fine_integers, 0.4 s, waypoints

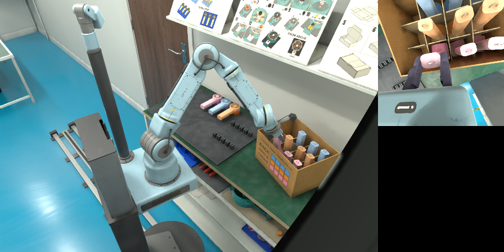R 567 -181 214, 56 -5 -83, -10 -100 0, 35. Base. Camera -178 -881 1085, 32 71 -63, 89 -46 -7
56743,-18107,21355,29758,-1475,9120,3494,0,0,0

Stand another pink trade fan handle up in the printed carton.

56815,-17828,17000,29330,-2280,8888,2514,1,0,2
